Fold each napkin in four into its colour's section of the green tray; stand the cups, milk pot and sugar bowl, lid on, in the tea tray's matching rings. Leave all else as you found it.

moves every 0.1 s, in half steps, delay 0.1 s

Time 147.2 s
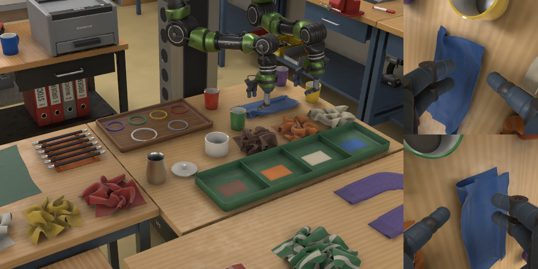C530 R554732708479591536460459582046t500467645i512531647m488531647e482676744 L602729733478591535559541430035t500527645i512474646m488475646e564678803

R467508546469522490500 L491472527474496483500
R467510546469522490500 L491474529474494483500
R467512548471524489500 L489476529474492483500
R467520548473524489500 L490480533476488483500
R467528546475526489500 L488482538478482482500
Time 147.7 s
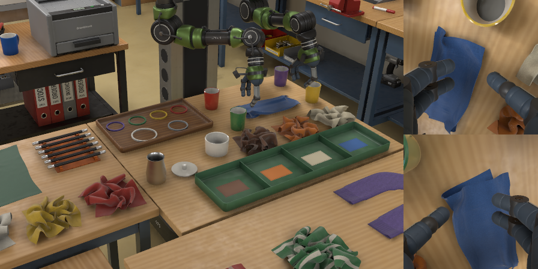C530 R548734717490598518471480594047t500467645i512532647m488531647e467678752 L601723738489598517565520427036t500527645i512474646m488474646e557678817

R469536544477524489500 L489484540480478484500
R470538538479522490500 L488486538482478486500
R475536531483518492500 L492490531485482490500
R483528524487514493500 L493494525489486491500
R490518515 L496496517
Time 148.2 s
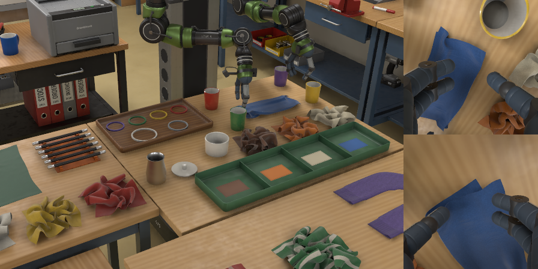C530 R542740725498600503486497599047t500467645i512532647m488531647e456677753 L599720745498600503575504434036t500527645i512474646m488474646e551675832

hold
hold
hold
R498500500
hold
Rt500504500i500496500m500496500
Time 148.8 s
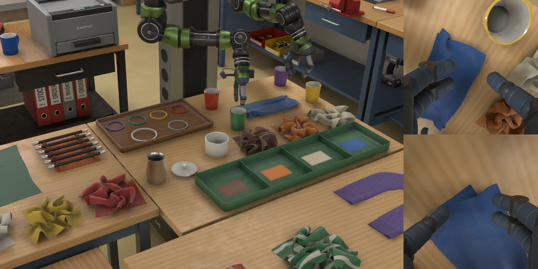C530 R541743726500600500490500599047t500467645i512532647m488531647e454677753 L599720746500600500578500437036t500527645i512474646m488474646e549673836

R496502502500496500500t500505500i500495500m500495500
R493504505500492500500m500495500
R487510508500486500500t500505500i500495500m500495500
R485514510500480500500t500505500i500495500m500495500
R485520510500478500500t500501500i500499500m500498500
R489522509500478500500t500507499i500494499m500494499
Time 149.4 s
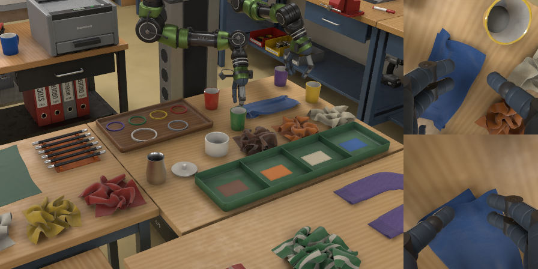C530 R540744727500600500483500599034t500474645i512525647m488525647e452677753 L599720746500600500578500437036t500527645i512474646m488474646e549673835

R493520505500484500500t500503499i500498499m500497499
R494516503500490500500t500508498i500493498m500493498
Rt500498501i500501501m500501501
R498504502m500502501
hold
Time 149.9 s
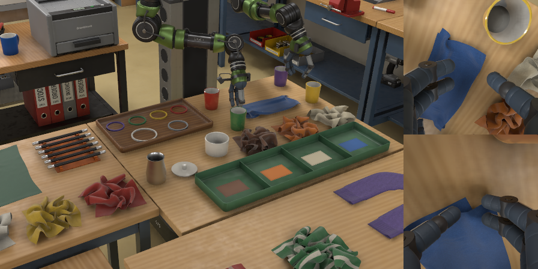C530 R538747728500600500473500596023t500480644i512520645m488519645e449676753 L599720746500600500578500437036t500527645i512474646m488474646e549673835

Rm500502500
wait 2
R500500500
R500502500
R500504500
R498506500
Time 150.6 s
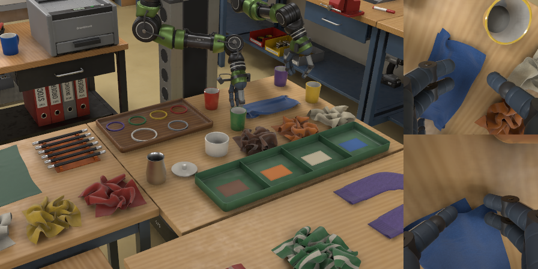C530 R538748728500600500473500596029t500476646i512523647m488523646e449676753 L599720746500600500578500437036t500527645i512474646m488474646e549673835

R498506500
R498506500
R498506502
R500506502
hold
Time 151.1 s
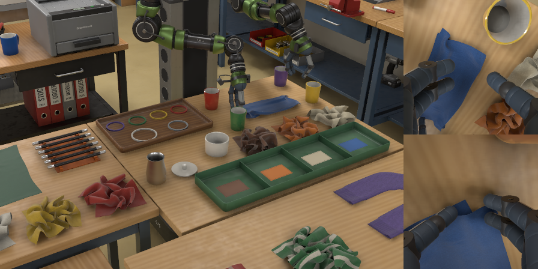C530 R538749728500600500473500596029t500476646i512523647m488522646e449676753 L599720746500600500578500437036t500527645i512474646m488474646e549673835

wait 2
Rt500509500i500495500m500493501
Rt500510500m500490501
Rt500505500i500495500m500494500
R498504500t500505500i500494500m500495500
Ri500495500
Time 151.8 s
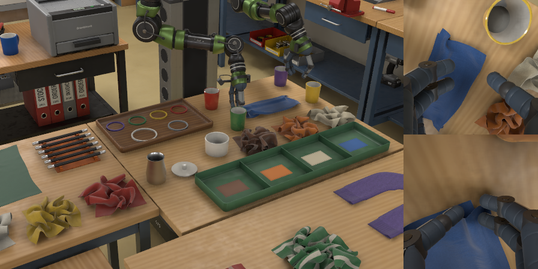C530 R538749728500600500473500596015t500484646i512518647m488515646e450676753 L599720747500600500578500437036t500527645i512474646m488474646e549673835

Rt500502500i500499500m500499500
Rt500506498i500497499m500496499
Rt500509497i500495498m500494498
hold
Rm500496499
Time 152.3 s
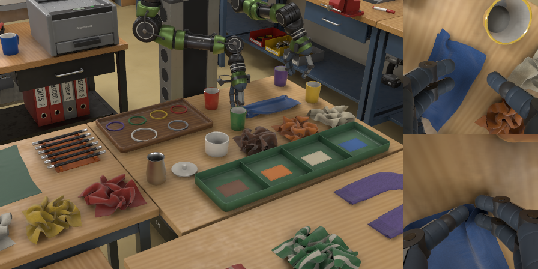C530 R538749728500600500473500596003t500491644i512512646m488510645e450676753 L599720746500600500578500437036t500527645i512474646m488474646e549673835

hold
Rt500499500m500499500
Rt500498501i500501501m500500501
Rm500501501
Rt500498501
hold
Rt500498501i500502501m500502501
R498496500
R498490500
R498490500
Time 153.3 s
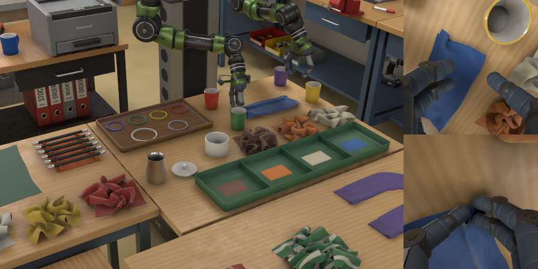C530 R538749728500600500473500596003t500490645i512511646m488509645e450676753 L599720746500600500578500437036t500527645i512474646m488474646e549673835

hold
hold
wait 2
Rt500498500i500501500m500502500
Rt500494501i500504500m500505501
Rt500492500i500505500m500507500
